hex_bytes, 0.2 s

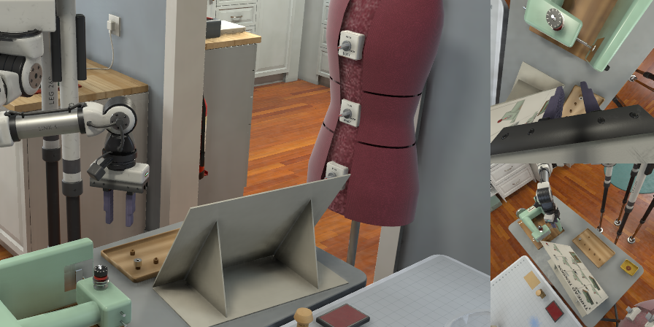R -214 697 1411, 0 100 -1, -98 0 19, 32. Base. Camera 901, 3 37 93, 100 -7 0

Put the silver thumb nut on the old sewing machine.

61080D82E7F87FB7FFB53800800800
